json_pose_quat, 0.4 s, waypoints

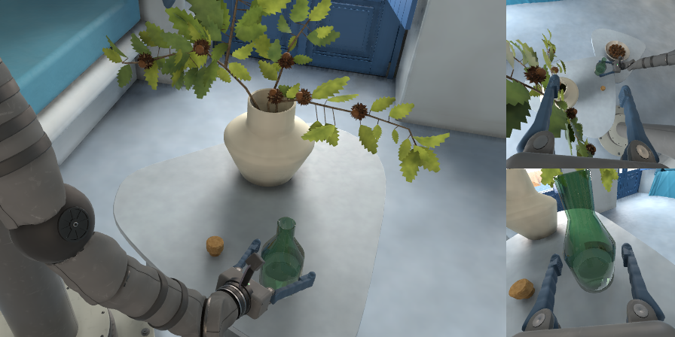R 505 -319 528, 86 42 -30, 44 -90 0, 124. L 480 55 976, 26 -71 -65, -94 -33 0, 124. Camera 137 -844 1318, 37 67 -64, 89 -45 4
{"right": {"position": [0.505, -0.319, 0.528], "rotation": [0.132, -0.786, -0.180, -0.576], "gripper": 0.124}, "left": {"position": [0.480, 0.055, 0.976], "rotation": [0.240, 0.741, -0.526, 0.342], "gripper": 0.124}}

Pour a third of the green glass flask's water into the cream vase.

{"right": {"position": [0.506, -0.318, 0.528], "rotation": [0.131, -0.788, -0.181, -0.574], "gripper": 0.084}}
